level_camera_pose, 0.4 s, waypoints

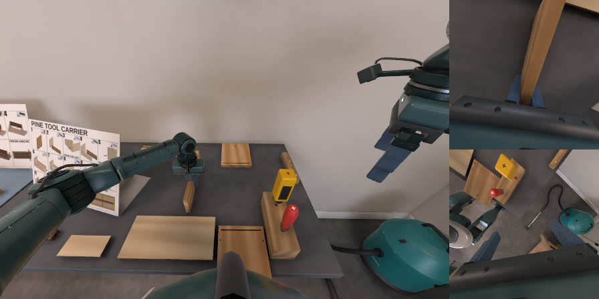R 298 202 226, 0 100 0, 67 0 74, 105. L -132 523 424, 1 100 0, -100 1 2, 15. Base. Head 2 39. Camera 556, 0 63 78, 100 0 0
R574550307500600500567500574105 L467631356501600500400501502015 B500500500 E500500

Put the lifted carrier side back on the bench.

L467632356501600501400501503000
